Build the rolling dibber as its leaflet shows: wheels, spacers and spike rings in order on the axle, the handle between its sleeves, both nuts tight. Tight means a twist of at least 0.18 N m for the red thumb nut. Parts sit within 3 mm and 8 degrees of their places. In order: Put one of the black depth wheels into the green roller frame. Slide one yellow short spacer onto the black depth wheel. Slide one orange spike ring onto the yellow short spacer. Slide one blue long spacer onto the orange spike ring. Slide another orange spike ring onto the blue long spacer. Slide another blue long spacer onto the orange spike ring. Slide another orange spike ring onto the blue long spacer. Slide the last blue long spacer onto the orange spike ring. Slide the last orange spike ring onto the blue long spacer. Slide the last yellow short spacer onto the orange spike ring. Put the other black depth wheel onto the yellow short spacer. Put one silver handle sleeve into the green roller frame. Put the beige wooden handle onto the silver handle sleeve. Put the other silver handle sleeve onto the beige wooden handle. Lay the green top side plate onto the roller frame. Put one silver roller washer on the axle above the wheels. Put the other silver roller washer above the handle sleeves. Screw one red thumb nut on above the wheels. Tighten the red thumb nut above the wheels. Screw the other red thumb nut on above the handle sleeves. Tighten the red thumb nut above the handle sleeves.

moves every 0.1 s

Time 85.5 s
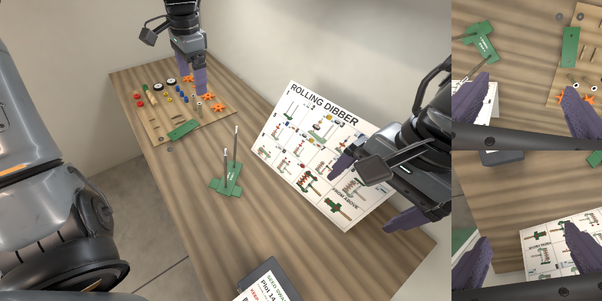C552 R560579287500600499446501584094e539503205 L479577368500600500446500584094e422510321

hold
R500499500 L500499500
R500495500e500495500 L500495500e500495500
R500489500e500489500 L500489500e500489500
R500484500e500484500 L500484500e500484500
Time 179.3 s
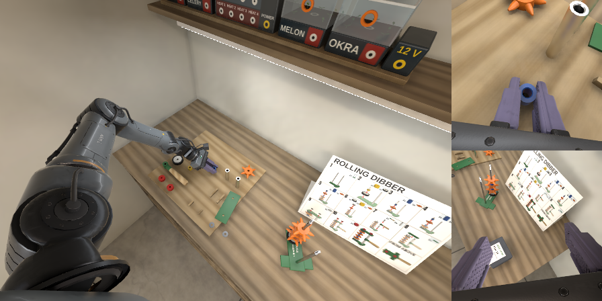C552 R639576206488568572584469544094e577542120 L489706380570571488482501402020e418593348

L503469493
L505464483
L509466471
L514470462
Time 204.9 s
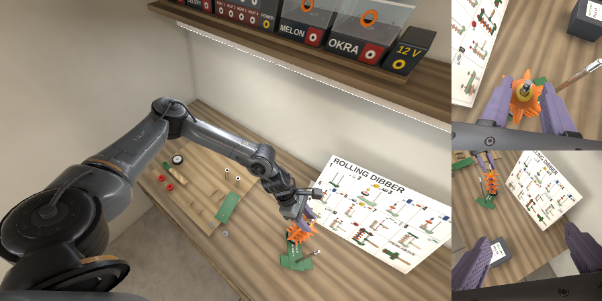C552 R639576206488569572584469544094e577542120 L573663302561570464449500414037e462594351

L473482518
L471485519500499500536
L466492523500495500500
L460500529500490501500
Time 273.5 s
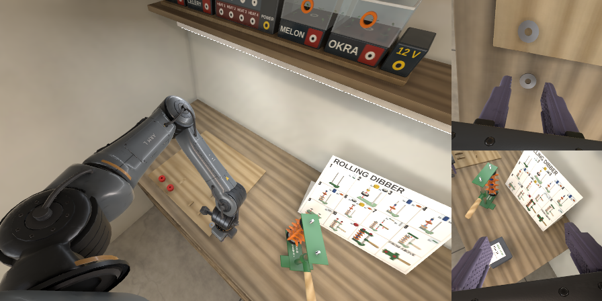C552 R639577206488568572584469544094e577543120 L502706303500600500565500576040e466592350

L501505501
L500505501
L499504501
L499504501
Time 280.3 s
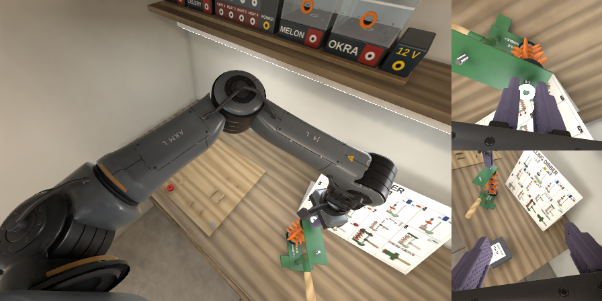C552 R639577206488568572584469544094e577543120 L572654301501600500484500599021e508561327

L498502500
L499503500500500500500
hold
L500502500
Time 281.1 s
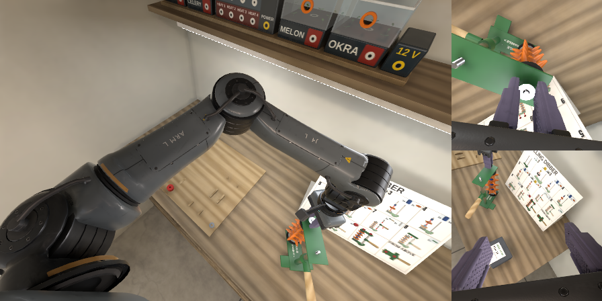C552 R639577206488568572584469544094e577543120 L572656301500600499484501599021e508562327

L500506499
L499505499e501500499
L499504499e500500500
L499504499e500501500
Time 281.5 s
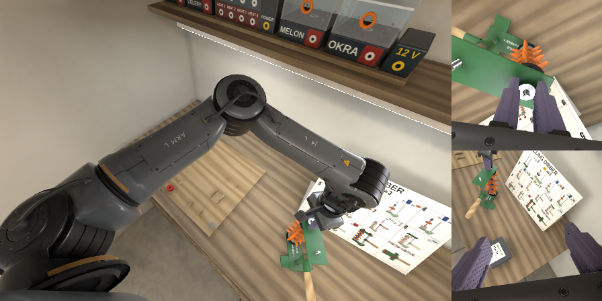C552 R639577206488568572584469544094e577543120 L572658301501600500484500599021e508563327

L499504499
L499503499
L499504499
hold
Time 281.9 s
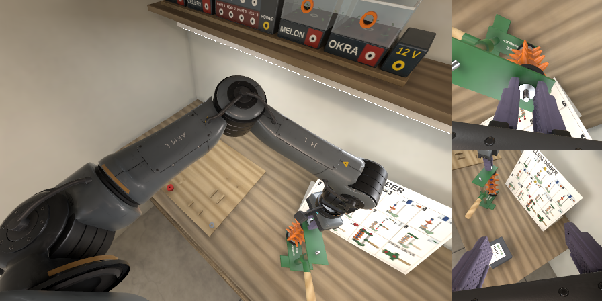C552 R639577206488568572584469544094e577543120 L572659301501600500483500599021e508563327

L499502499
hold
hold
L499501499500500500519
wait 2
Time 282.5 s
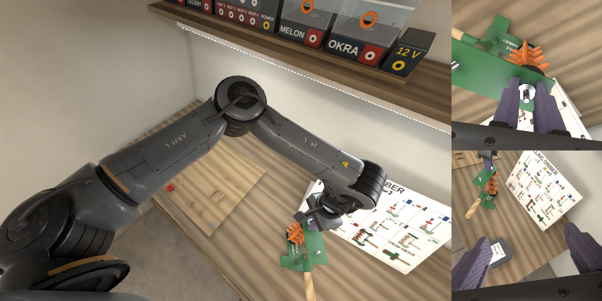C552 R639577206488568572584469544094e577543120 L572660301501600500483500599025e508564327

hold
hold
hold
L499498499
L494488500
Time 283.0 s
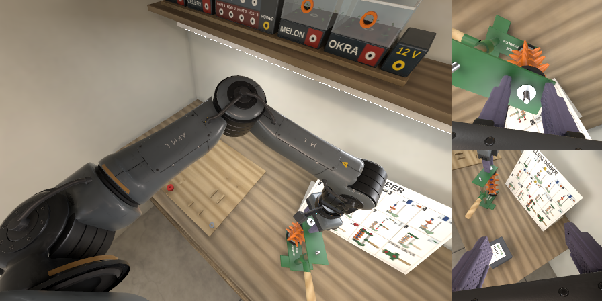C552 R639577206488568572584469544094e577542120 L571659300500600500484500599040e508563327

L487480502
L473491504500501500500
L460508506500503500500
L453520506500503501500e472505525
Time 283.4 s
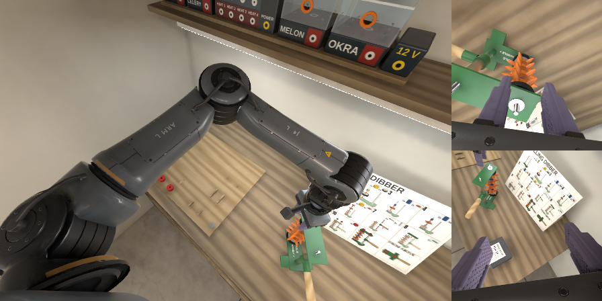C552 R639576206488568572584469544094e577543120 L563655301501600500485500599040e499561335

L454524507499503501500
L455525506499503500500
L455525505500503500500
L455525505500503500500
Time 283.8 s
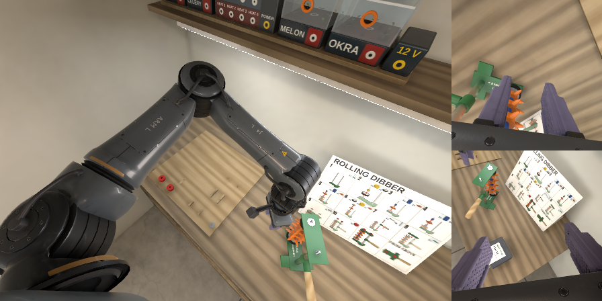C552 R639576206488568572584469544094e577542120 L540667304501600499490501600040e487566344

L456525506500502500500e473510515
L456525507500502501500
L457525506500503500500
L456525506500503500500
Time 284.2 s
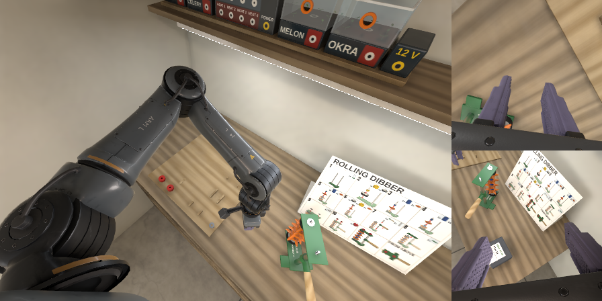C552 R639577206488568572584469544094e577543120 L523677306500600500493500600040e474572350

L455525506500503500500e464519511
L455525506500503500500e459524509
L455524506500502500500e455524507
L459526507500502500500e456522504
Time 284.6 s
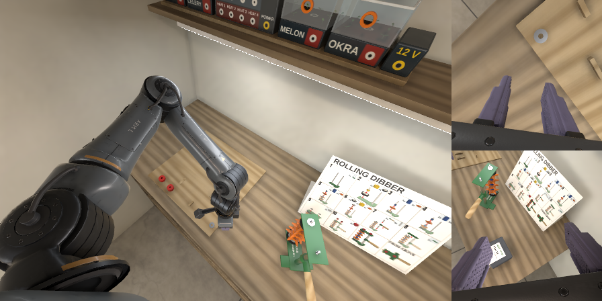C552 R639577206488568572584469544094e577543120 L500689309500600500498500600040e456581354

L463529507500503500500e462519501
L474528505e472518499
L485525503e485517497
L494515501e495509498
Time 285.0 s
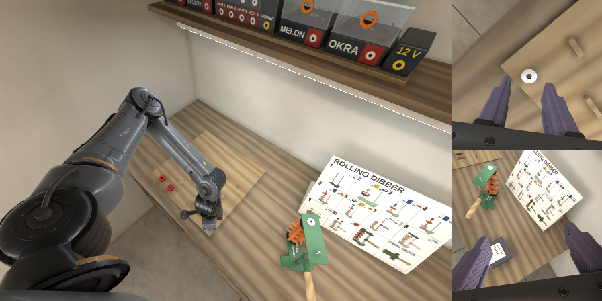C552 R639577206488568572584469544094e577543120 L488702311500600500501500600040e444589353

Le499503499
hold
L500500500
hold
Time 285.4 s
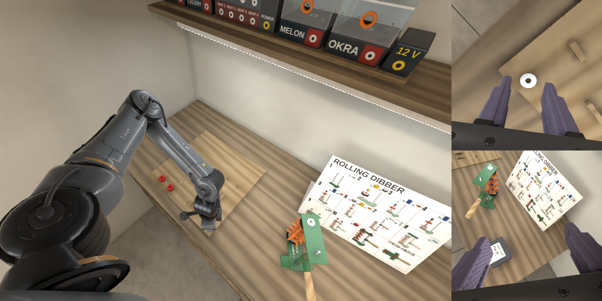C552 R639577206488568572584469544094e577543120 L488703311500600500501500600040e443590353

L500503500
L500505500
L500506500
L500505501
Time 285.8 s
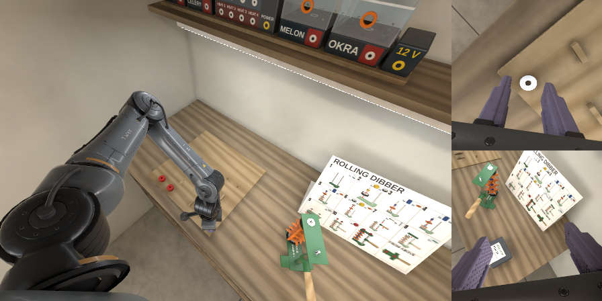C552 R639577206488568572584469544094e577543120 L488705311500600500501500600040e444591353

L499505501
L499505501
L500505500
L500505500
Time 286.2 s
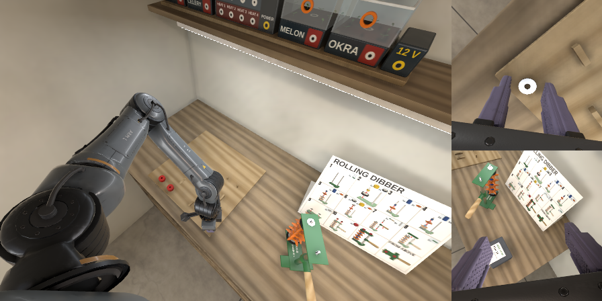C552 R639577206488568572584469544094e577543120 L488707311500600499501501600040e444592353

L500504500
L500504500
L500504500
L500503500
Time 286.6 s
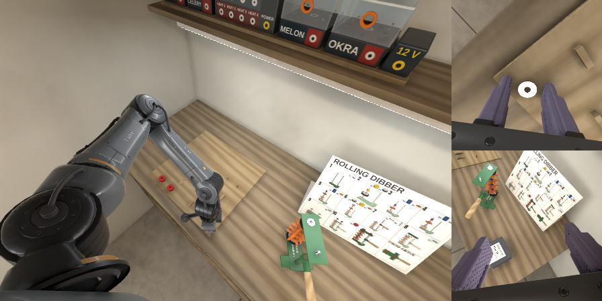C552 R639577206488568572584469544094e577543120 L487709311500600499501501600040e445593353

L500503500
L500503500
L500503500
L500500500
hold
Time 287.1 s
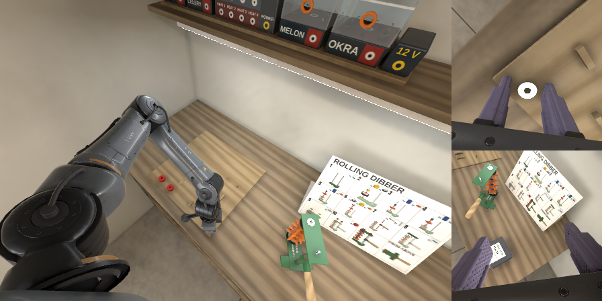C552 R639577206488568572584469544094e577543120 L488710311500600500501500600040e445594353

hold
hold
hold
hold
L500500500500500500470
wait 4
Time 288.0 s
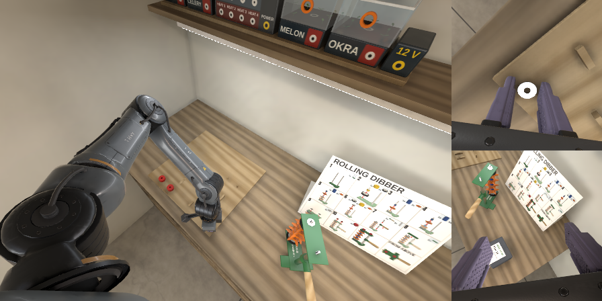C552 R639577206488568572584469544094e577543120 L488710311500600500501500600024e445594353

hold
hold
hold
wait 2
L502486499
